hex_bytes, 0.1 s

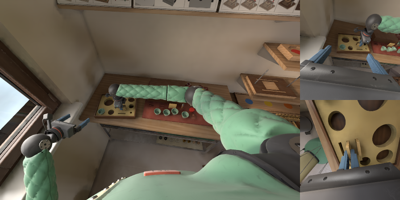R -226 798 534, 0 100 -1, 2 1 100, 7. L -393 580 318, 19 50 84, 98 0 -22, 110. Base. Head -13 52. Camera 866, 0 79 61, 100 0 0

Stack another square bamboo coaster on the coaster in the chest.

7FF80281A800800800F43800800800800800800000800800800800800
